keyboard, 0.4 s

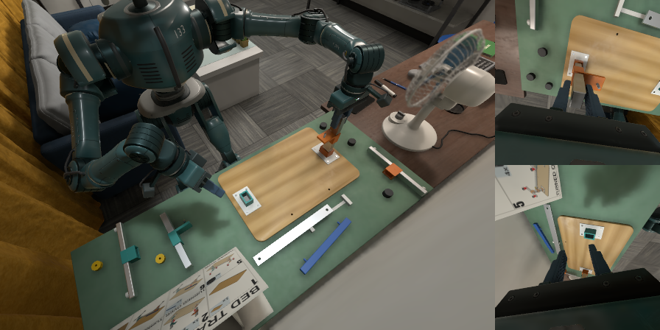R -106 504 264, 49 87 -2, -65 37 66, 42. L 265 519 497, 0 100 0, -84 0 -54, 27. Base. Camera 697, -3 83 55, 100 4 0

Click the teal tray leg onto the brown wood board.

R> a22 f22 s22 k11 q12 j3 L> a1 r26 z15
